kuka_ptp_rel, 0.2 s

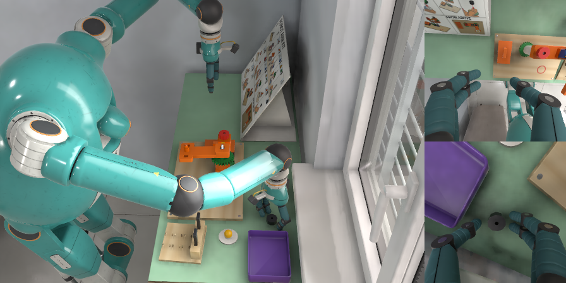R joints 86 26 -68 57 73 -80 -79, 584 -65 20, 0 0 -100, -59 80 0, 48, tips 0 -33 145, 12 32 146, -12 32 147. L joints 91 87 -59 124 -78 92 -30, 397 269 261, 0 0 -100, 0 -100 0, 50, tips 0 34 145, 12 -33 146, -12 -33 146. Torso joints 439. Base. Camera 494 -1020 1114, -6 76 -65, 100 6 -3

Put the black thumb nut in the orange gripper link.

R: GRIP(44.9)
R: SET_thumb({thumb_x 0.0, thumb_y 3.7, thumb_z 0.1})
R: SET_index({index_x 0.0, index_y -4.1, index_z 0.0})
R: SET_middle({middle_x 0.0, middle_y -4.2, middle_z 0.1})
L: GRIP(50.4)
